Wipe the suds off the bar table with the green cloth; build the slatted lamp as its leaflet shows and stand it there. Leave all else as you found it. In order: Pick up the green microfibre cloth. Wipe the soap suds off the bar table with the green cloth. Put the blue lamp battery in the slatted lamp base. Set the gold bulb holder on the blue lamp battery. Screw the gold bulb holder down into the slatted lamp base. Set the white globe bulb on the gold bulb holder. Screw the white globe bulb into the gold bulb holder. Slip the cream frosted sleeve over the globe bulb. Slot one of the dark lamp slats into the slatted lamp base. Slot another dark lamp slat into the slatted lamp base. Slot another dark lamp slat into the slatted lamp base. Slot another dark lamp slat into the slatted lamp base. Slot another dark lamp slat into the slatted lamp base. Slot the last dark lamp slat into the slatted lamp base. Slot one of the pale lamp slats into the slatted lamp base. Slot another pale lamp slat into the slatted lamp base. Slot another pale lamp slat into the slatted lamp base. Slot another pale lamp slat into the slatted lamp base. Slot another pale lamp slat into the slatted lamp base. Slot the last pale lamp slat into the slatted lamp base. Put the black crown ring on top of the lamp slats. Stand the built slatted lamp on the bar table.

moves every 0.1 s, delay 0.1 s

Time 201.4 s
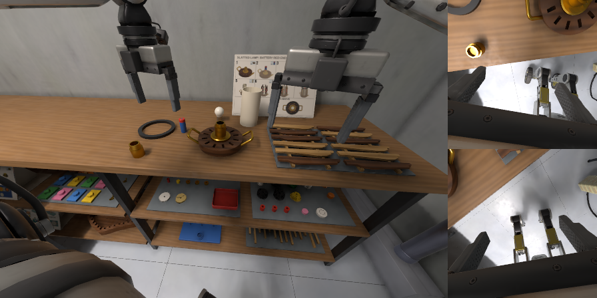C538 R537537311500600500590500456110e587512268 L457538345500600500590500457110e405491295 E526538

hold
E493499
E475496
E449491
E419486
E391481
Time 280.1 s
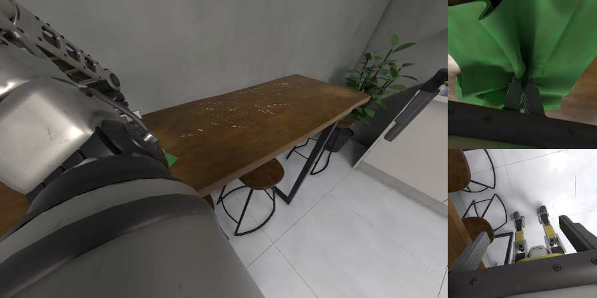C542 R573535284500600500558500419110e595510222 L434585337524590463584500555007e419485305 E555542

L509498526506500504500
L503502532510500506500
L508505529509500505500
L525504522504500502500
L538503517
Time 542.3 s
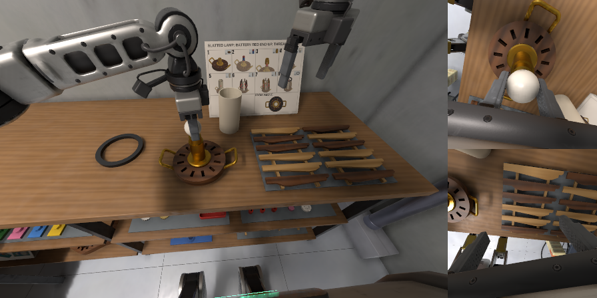C548 R547541343500600500591500542110e597507295 L480569327499600500484499599043e415524296 E495548

L497502501500541501500
L498503502500541500500
L499502502499541500500
L499502503499541500500
L499502502499542500500
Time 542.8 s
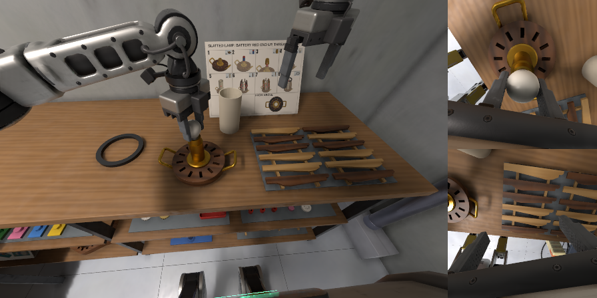C548 R547540343500600500591500542110e597507296 L479569327499600500563500578043e415525296 E495548

L499503502500542500500
L500502502500542500500
L501502501500542500500
L500500500500495500500
L501500500
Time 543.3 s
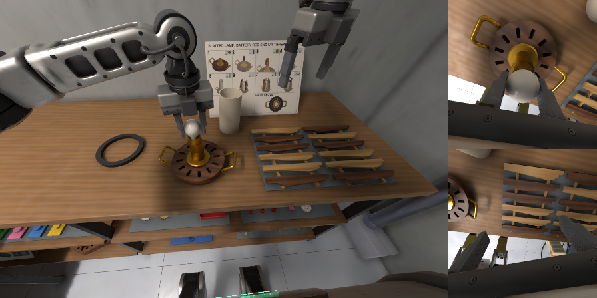C548 R547540343500600500591500542110e597507296 L479569327499600500598501520043e415525296 E495548

hold
L501500500500499500506
hold
L501500500500500500500
L501502500
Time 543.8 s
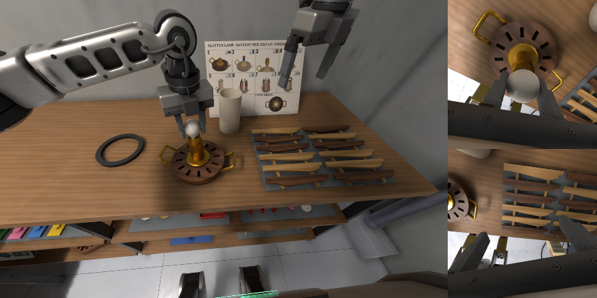C548 R547540343500600500591500542110e597507296 L479569327499600500592501539043e415525295 E495548

L500505500
L500508500
L501509500
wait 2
L500507500499502500500
L500507500499503500500
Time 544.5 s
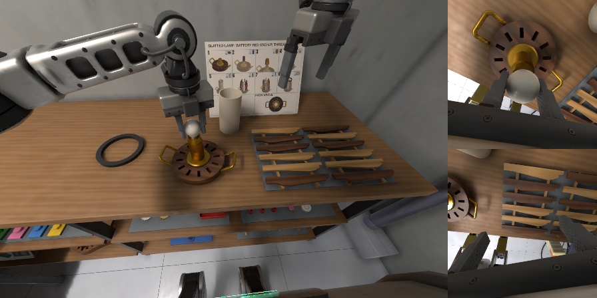C548 R547541343500600500591500542110e597507296 L479570327499600501592500539043e415526296 E495548

L500508500499504500500
L501508500499504500500
L501507500499503500500
L501507500499503500500
hold
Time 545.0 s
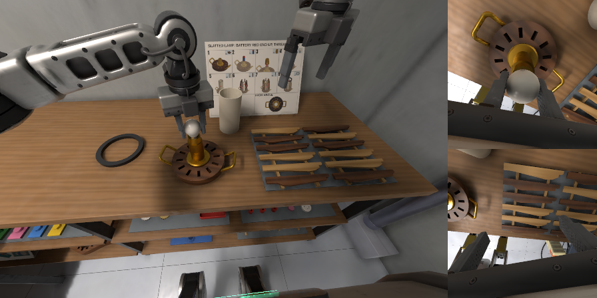C548 R547540343500600500591500542110e597507296 L479570327499600501594500535043e415526296 E495548

L501508500499502500500
L501508500499502500500
L501508500499502500500
L501507500499503500500
hold
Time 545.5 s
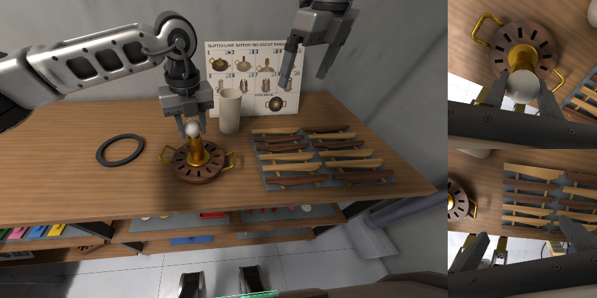C548 R547540343500600500591500542110e597507296 L479570327499600501594501533043e415526296 E495548

L501508500
L501508500499502500500
hold
L501507500499503500500
hold
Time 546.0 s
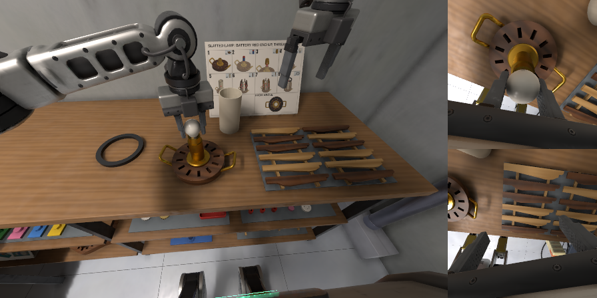C548 R547540343500600500591500542110e597507296 L479570327499600501595501531043e415526296 E495548

L501508500499504499500
L501508500499505499500
L501508500499505500500
L501507500499505500500
L501507500499505500500
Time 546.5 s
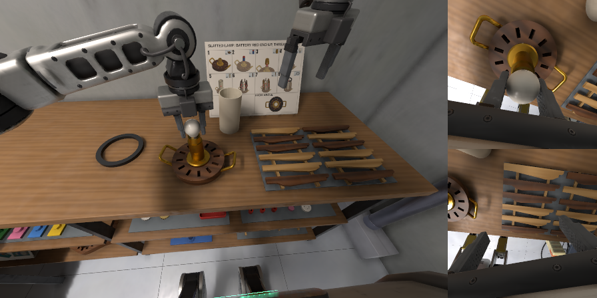C548 R547540343500600500591500542110e597507296 L479570327499600501597500526043e415526296 E495548

L501508500500505500500
L501508500500504500500
L501507500499504500500
L501507500499505500500
L501508500499505500500
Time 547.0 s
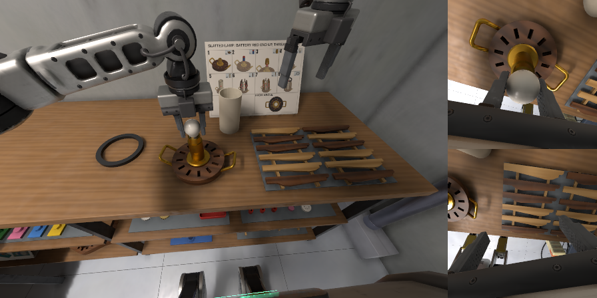C548 R547540343500600500591500542110e597507296 L479570327499600501598501520043e415526296 E495548

L501508500499505500500
L501508500499505500500
L501508500499505500500
L501507500499505500500
L501507500499504500500
